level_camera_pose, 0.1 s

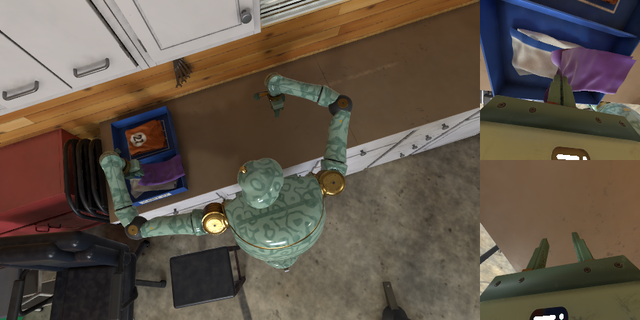R 53 1134 636, 3 100 -9, -28 9 95, 46. L -608 1113 321, 11 99 2, 95 -12 28, 2. Base. Camera 1246, -10 94 32, 99 11 0
R513783409503600491472509595046 L348778330511599502595488528002 B500500500

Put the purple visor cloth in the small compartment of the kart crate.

L345781329510599502596490528000
